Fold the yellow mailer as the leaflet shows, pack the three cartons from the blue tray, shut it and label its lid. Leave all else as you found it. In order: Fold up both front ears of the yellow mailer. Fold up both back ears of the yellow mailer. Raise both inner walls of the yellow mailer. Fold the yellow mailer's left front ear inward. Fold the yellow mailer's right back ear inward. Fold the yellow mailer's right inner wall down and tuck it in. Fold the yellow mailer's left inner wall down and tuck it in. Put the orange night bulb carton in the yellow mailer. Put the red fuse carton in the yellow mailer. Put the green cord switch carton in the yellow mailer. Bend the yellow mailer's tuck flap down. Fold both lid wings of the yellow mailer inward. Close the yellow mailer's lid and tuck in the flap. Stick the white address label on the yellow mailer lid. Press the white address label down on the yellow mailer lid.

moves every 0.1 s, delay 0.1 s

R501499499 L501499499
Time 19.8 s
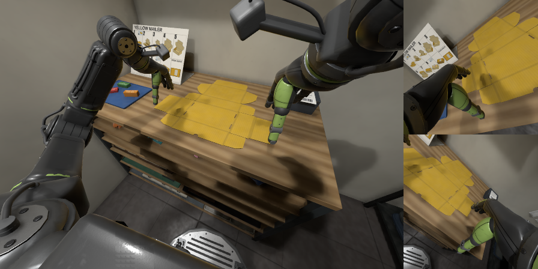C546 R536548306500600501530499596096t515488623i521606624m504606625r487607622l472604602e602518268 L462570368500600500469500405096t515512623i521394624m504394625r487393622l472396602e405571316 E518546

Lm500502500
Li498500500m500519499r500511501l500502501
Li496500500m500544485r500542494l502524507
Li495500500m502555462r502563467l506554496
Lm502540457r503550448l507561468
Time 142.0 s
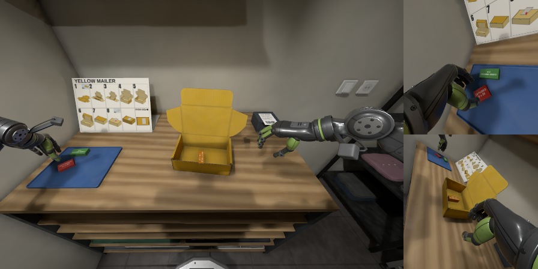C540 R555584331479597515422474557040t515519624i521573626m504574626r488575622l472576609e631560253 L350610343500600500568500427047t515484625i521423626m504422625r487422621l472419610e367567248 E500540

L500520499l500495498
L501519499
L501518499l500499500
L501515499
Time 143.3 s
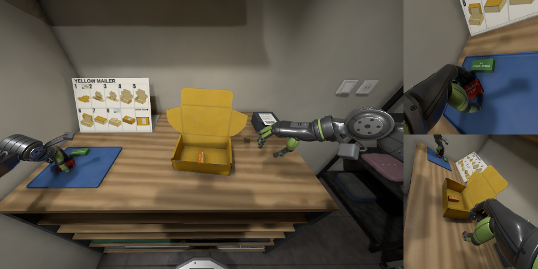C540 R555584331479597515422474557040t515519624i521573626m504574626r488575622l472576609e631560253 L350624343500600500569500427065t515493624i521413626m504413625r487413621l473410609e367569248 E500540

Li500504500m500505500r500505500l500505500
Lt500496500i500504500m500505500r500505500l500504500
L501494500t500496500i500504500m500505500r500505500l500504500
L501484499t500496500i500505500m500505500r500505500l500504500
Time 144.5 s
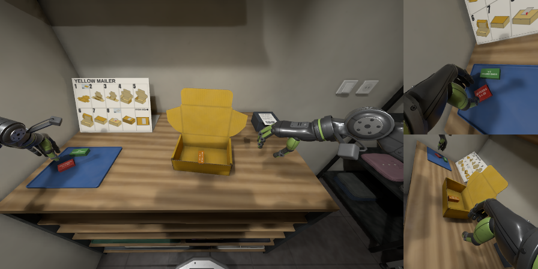C540 R555584331479597515422474557040t515519624i521573626m504574626r488575622l472576609e631560253 L349608343500600500569500427031t515478624i521433626m504433625r488433621l472429609e367566248 E500540

Lt500495500i500506500m500505500r500505500l500505500
Lt500495500i500506500m500505500r500505500l500505500
Lt500495500i500507500m500505500r500505500l500505500
L501498499t500495500i500507500m500505500r500505500l500505500
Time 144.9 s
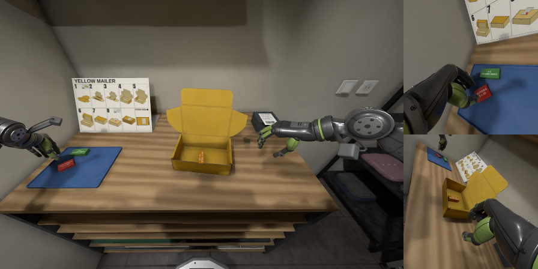C540 R555584331479597515422474557040t515519624i521573626m504574626r488575622l472576609e631560253 L349608343500600500569500427020t515473625i521439626m504438625r488439621l472435609e367566248 E500540

L510486499500503500500t500495500i500507500m500505500r500505500l500505500e499494500
L522468499500507500500t499495500i500507499m500505500r500505500l500505500
L536466500500510500500t499495500m500505500r500505500l500506500
L548476502500511500500t500495500m500505500r500505500l500506500
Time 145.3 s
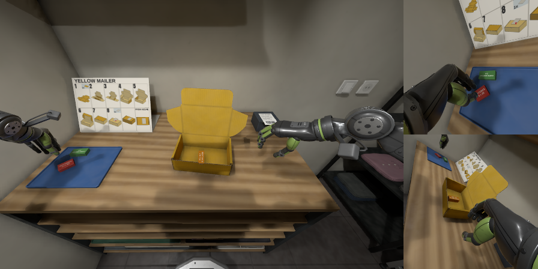C540 R555584331479597515422474557040t515519624i521573626m504574626r488575622l472576609e631560254 L358598343500600500561500421005t515466625i521449625m504445625r487446622l472442609e366564248 E500540

L556486504500511500500t500494500m500504500
L557490505500510500500t500494500m500503500l501503500
L558493505499510500500t500494500
L560495506499511499500t501493498i499503499m500502499
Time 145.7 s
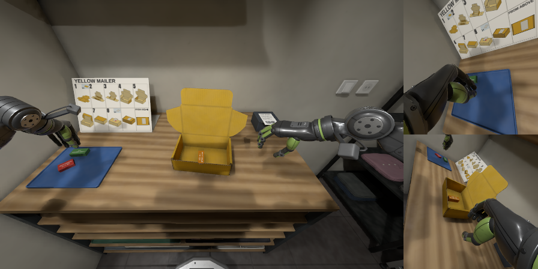C540 R555584331479597515422474557040t515519624i521573626m504574626r488575622l472576609e631560254 L380593345499600500550501413000t515461625i521449625m504449625r487449622l472447609e367566252 E500540

L561496506500511499500t502484494i499509497m500504498
L561496506500510500500t503476489i498514495m501506497e514508532
L561497505500510500500t503476489i499515494m501506497
L561497506500511500500t503479490i499514494
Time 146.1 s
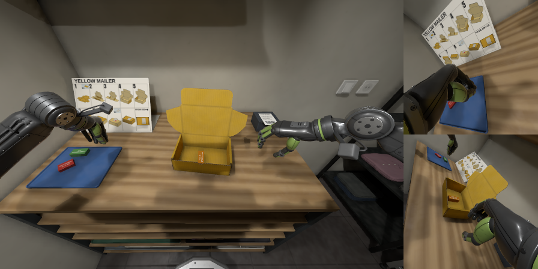C540 R555584331479597515422474557040t515519624i521573626m504574626r488575622l472576609e631560253 L410592348499600500533500406000t514455623i522449626m504451625r487449622l473447609e374572268 E500540

R500499499 L561499506500511499500t503482492i498512495m500505498
L560499506500510499500t502491496i496505497m500503498
L559499505500510500500t504482492i497511495m500506497
L559499505500511500500t504481491i498513494
